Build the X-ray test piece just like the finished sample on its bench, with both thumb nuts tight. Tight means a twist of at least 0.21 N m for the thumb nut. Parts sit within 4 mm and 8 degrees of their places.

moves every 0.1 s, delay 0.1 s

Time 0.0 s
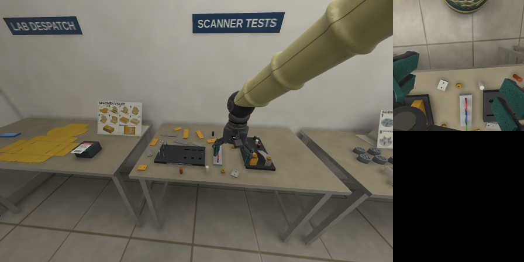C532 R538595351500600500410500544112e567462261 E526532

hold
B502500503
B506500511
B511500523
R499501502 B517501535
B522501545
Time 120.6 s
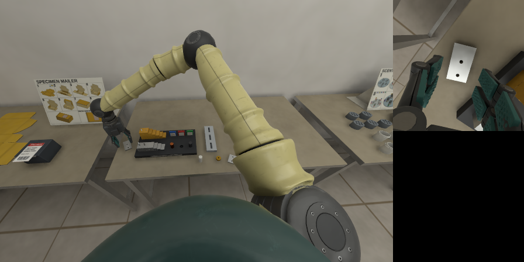C547 R399647370500600500588500547058e506535377 E472547

hold
hold
R500500500
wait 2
R500500500
R500500500
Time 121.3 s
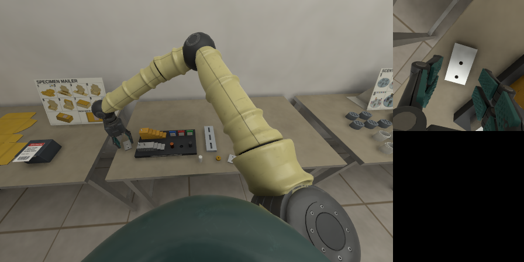C547 R399649370500600500587500549058e506537378 E472547

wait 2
R500510499
R500520498e498513503
R500523499
R500518500500500500470
R500509500
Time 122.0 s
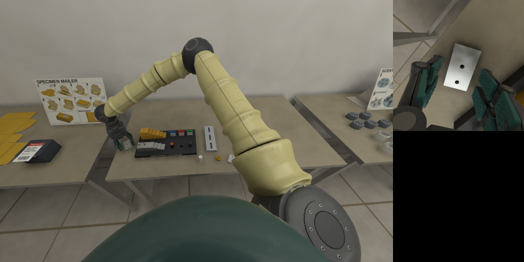C547 R399656370500600500587500549058e504542378 E472547

hold
hold
R500499500500501500500
R500494500500503500500
R500488500500506500500
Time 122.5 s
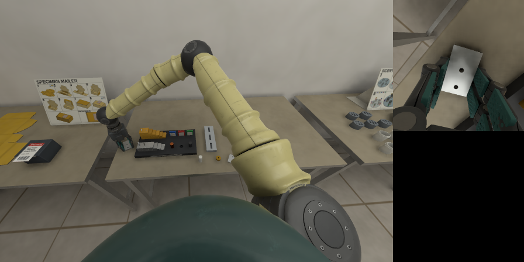C547 R399657370500600500588500548040e504541378 E472547

R502479500500514500500
R504473499500524500500e508478496
R508472498500531500500e510475495
R511474498500535500500e510473494
R513477497500536500500e510472493
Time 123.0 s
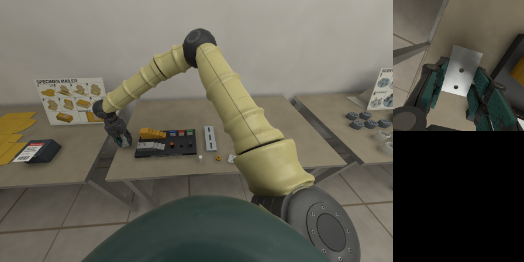C547 R401647370500600500599500517040e507533377 E472547

R513478497500536500500e509472492
R515480496500537500500e510472491
R517482496500537499500e511472490
R520484495499537499500
R522485495500537500500
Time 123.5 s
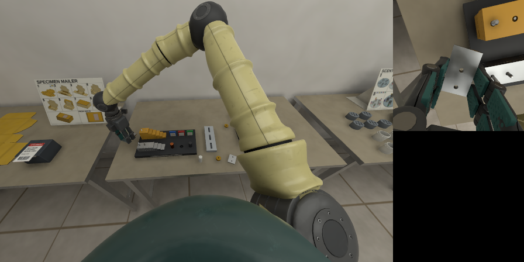C547 R409636368500600501587501451040e513517372 E472547

R524486494500536500500e514470487
R527488492500536499500e515472487
R527494493499536499500
R523501494500534500500
R515508495500528500500
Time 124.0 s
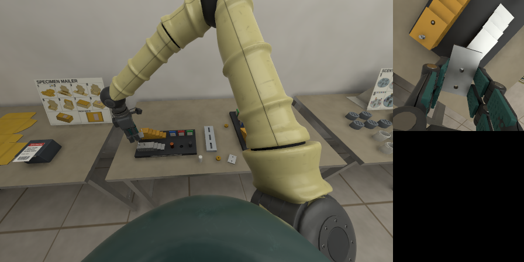C547 R422630365500600500536500407040e520502365 E472547

R507513497500520499500e492496494
R502513500500511499500
R500511501500504500500
R500505501
R500501500500500500500
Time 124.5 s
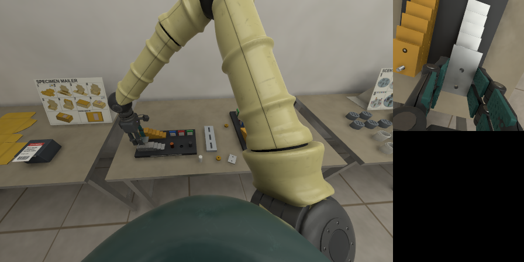C547 R426635363500600500505500400040e517499362 E472547

hold
hold
R499501498
R499503497
R499506498
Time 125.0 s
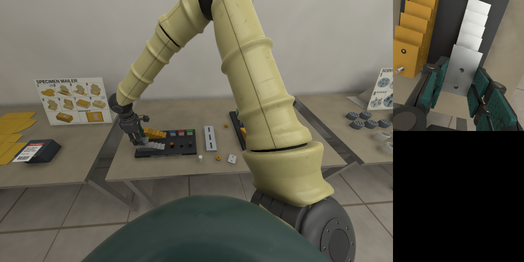C547 R426636363500600500505500400040e516499362 E472547

R500507499
R500505500
hold
hold
R500499499
